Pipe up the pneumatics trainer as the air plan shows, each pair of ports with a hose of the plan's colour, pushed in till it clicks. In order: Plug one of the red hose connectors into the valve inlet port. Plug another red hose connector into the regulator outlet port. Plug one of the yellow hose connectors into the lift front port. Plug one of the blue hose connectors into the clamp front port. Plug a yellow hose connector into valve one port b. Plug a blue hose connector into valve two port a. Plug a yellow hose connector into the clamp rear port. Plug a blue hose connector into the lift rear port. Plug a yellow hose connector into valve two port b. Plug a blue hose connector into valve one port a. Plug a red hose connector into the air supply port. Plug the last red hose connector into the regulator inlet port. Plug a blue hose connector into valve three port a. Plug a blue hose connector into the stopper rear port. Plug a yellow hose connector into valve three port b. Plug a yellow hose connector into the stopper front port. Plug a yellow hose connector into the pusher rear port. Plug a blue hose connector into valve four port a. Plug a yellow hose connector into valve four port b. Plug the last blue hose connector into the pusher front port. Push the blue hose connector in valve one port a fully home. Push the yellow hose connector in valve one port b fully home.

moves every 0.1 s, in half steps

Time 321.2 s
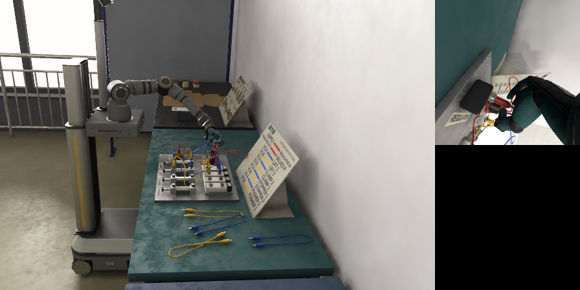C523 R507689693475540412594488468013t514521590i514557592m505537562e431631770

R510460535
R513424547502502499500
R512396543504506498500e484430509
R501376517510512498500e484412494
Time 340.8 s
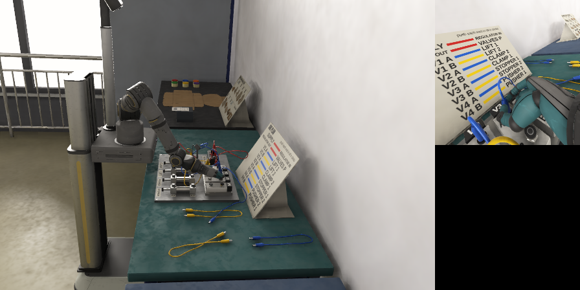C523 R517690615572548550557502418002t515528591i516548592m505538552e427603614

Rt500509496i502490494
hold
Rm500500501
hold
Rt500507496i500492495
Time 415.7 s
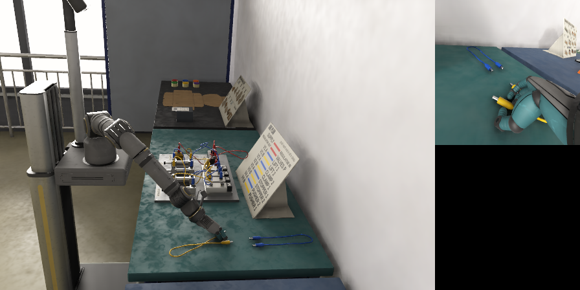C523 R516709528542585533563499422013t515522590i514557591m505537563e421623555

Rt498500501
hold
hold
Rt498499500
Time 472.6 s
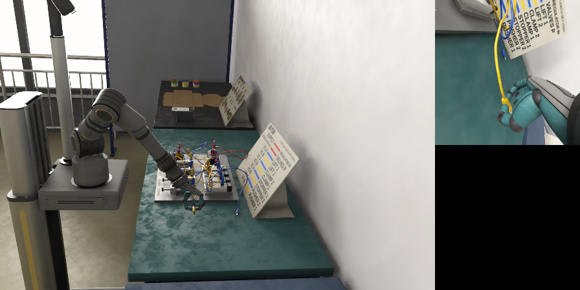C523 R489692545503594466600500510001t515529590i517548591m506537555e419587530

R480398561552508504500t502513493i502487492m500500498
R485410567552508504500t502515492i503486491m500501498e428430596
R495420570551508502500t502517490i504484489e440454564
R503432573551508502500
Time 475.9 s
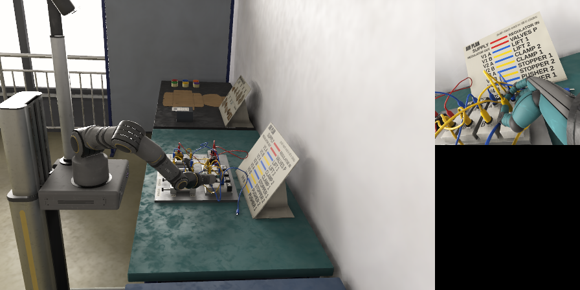C523 R505686601512539591599503486001t514529590i517547592m506538552e436612523

R504506498509502520500
R502506499506502515500
hold
hold
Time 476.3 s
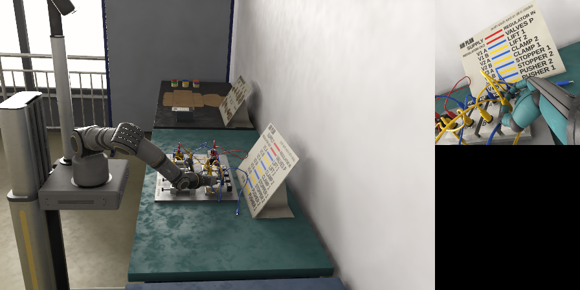C523 R505687601509537593598513485001t514529590i517547592m506538552e436614522

hold
hold
hold
hold
R498500501
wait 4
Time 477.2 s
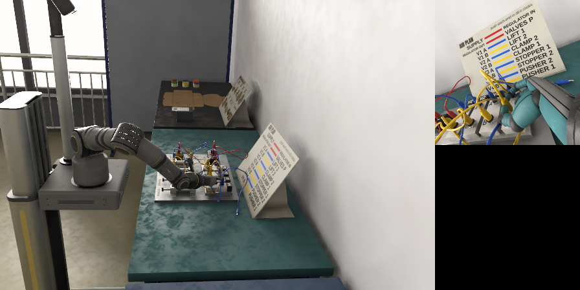C523 R505687602509536593598513485001t514529590i517547592m506538552e436614522

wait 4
R500502500
R500504500
R502506499
R502506499
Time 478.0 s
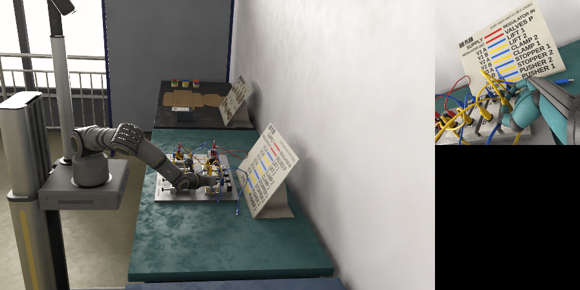C523 R505688602509536593598513485001t514529590i517547592m506538552e436614522

R502506499
R499506498
hold
hold
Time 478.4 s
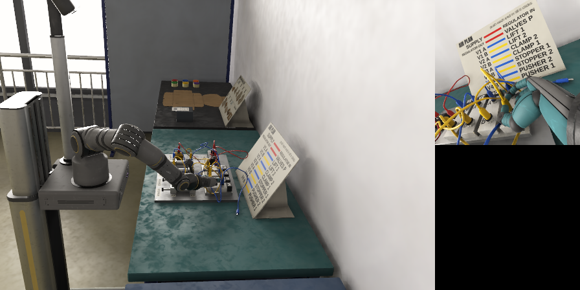C523 R505688601509536593598513485001t514529590i517547592m506538552e436615522

R500502500t502511495i500490494
Rt502513494i500488493
Rt503514493i501486491
Rt503516491i501485489
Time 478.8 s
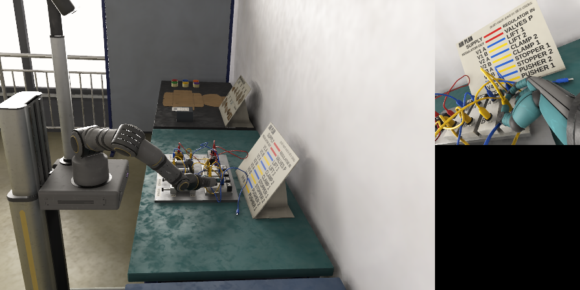C523 R505688602509536593598513485001t514529590i517547592m506538552e437615522

Rt503518490i502483488
Rt504519488i504482486
R499502498t504520488i504481486
R499506498
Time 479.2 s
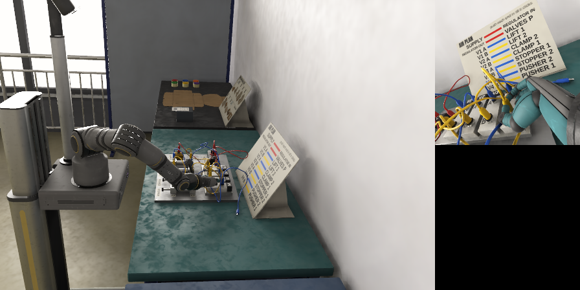C523 R505688602509536593598513485000t513530590i516547592m506538552e437615522

R499510498i505481485
R501514497t505520488
R501516497
R498518496
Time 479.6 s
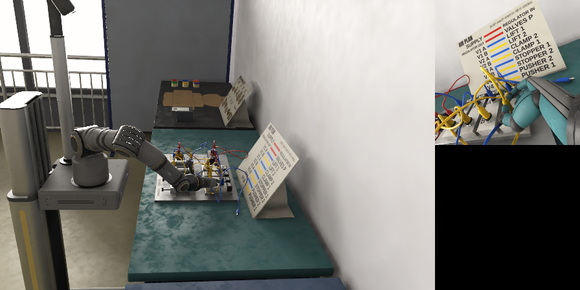C523 R505689602509536593598512485000t513530590i515547592m506538552e437616522

R498520496
R498520496
hold
hold
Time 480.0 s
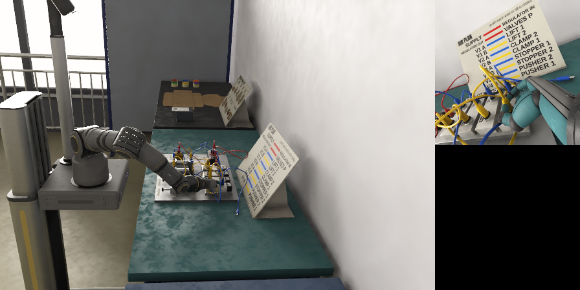C523 R505691602509536593598512485000t514530589i515547592m506538552e438617522

hold
R498506496
R498502496
R498500496
R498496496
hold
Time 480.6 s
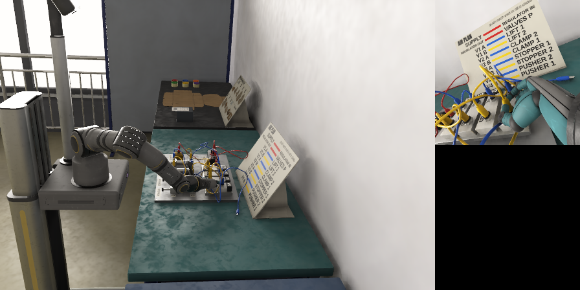C523 R505691602509536593598513485000t514530590i515547592m506538552e437617522

hold
hold
hold
Rt503514492i503487490m500499502
Rt502502499i501499497m500498506
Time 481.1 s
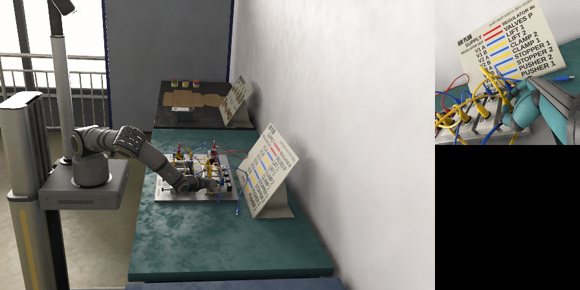C523 R505690602509536593598513485000t513530590i515547592m506537553e437616522

Rt501493501i499509499m500500507
Rt501491501i498510499m500500508
Rt501491501i498510500
Rt501493501i499505501
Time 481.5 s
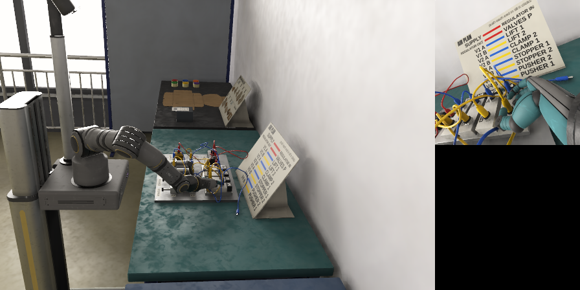C523 R505690601509536593598513485013t514522591i514558591m506537562e437616522

Rt501495500i500501500
Rt500498500
Rt500505499i501496499m500500499
Rt500510497i501493497m500500497
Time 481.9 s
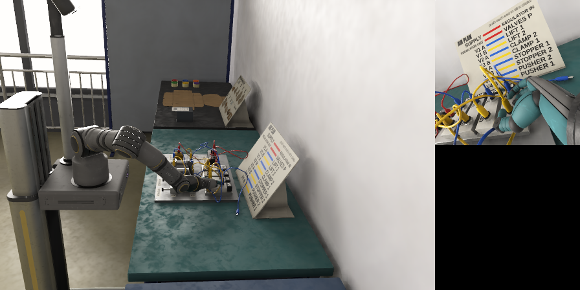C523 R505690601509536593598513485013t515521590i515556591m506537562e437616522

Rt501514495i502489495
Rt500510497i501492497m500500497
Rt500504499i500498500m500500497
Rt500499501i500502502
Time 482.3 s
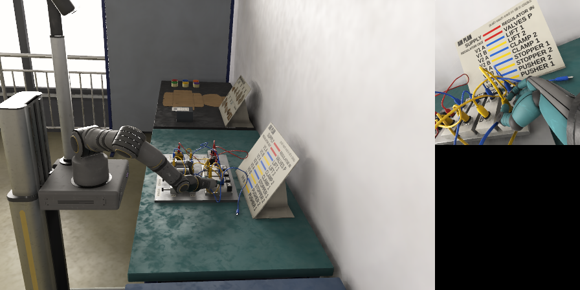C523 R505690601509536593598513485003t515529589i515551589m506537558e437616522

Rt500496502i499504503m500500497
Rt500497502i499503502m500500499
Ri500501501m500500502
Rm500500504
R500498496
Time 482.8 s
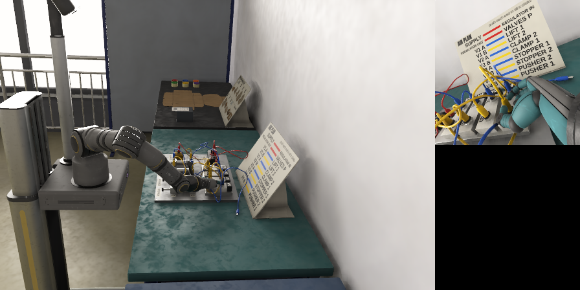C523 R505690601509536593598513485007t515526590i515554591m506537558e437616522

R498488479
R496472460m500500502
R496450450e456464473
R497428447e446446475
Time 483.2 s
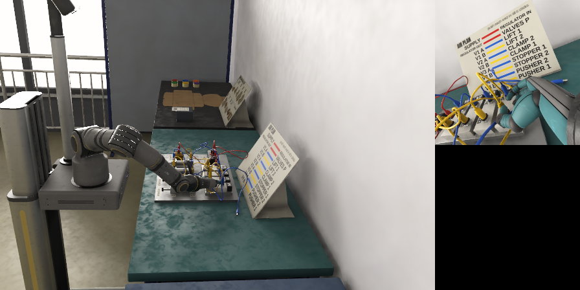C523 R505687597509536593598513485007t515526591i515553591m506537561e434614519

R497402458494498501500t499497500i499503500m500500501
R499384466487498501500t499496500i499504500
R503378477475498502500
R510386483462498503500
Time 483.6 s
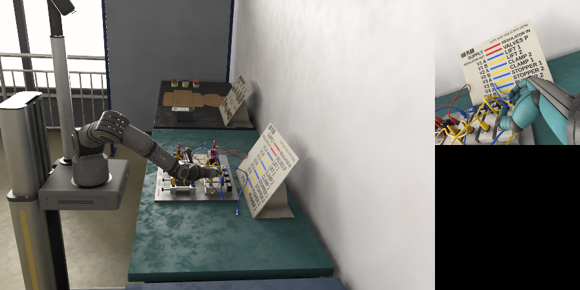C523 R505671591509541591598513485012t514523591i514557591m506537562e424601519

R518402481453498503500t500499500
R526420478449500502500
R533436471447500503500
R538450466447500503500
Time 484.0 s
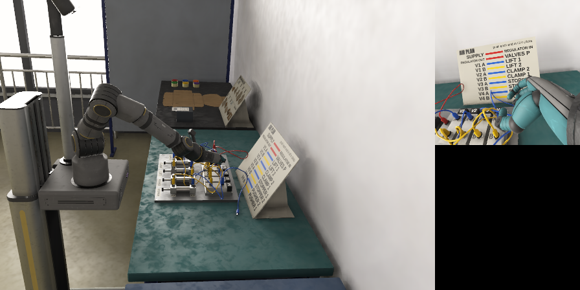C523 R507659587507563577598510483013t514522590i514557591m506537562e418583534

R544462462447498503500
R548476455447498503500
R551494452447498503500e523492584
R552510449445498504500e534504575
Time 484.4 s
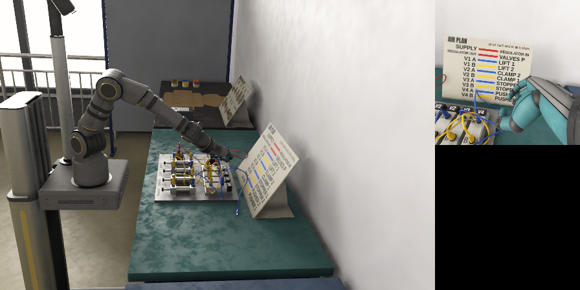C523 R513655582505580560598507482013t514522590i514557591m506537562e419577551

R554528449445498504500e544516573
R554544449445498504500e551526569
R552560449445498504500e559536573
R549574453445496504500e562546580
